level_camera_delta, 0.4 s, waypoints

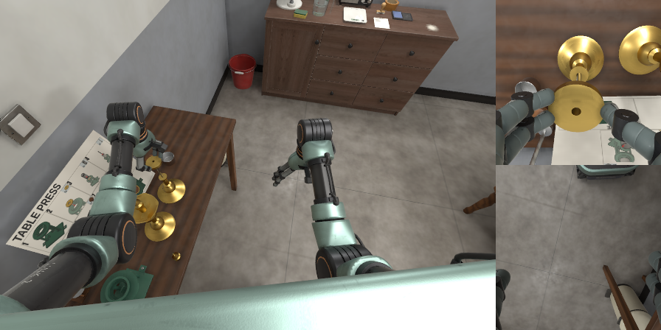R 165 675 376, 0 100 0, -100 0 -10, 126, tips 0 -75 146, 12 74 147, -12 74 147. L -331 672 442, -6 100 5, -30 3 -95, 42, tips 0 29 145, 12 -30 146, -12 -30 146. Base. Camera 1693, 0 84 54, 100 0 0

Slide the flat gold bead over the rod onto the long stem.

R500500500 L500544500500500500485t500475491i500521494m500522494 B500500500
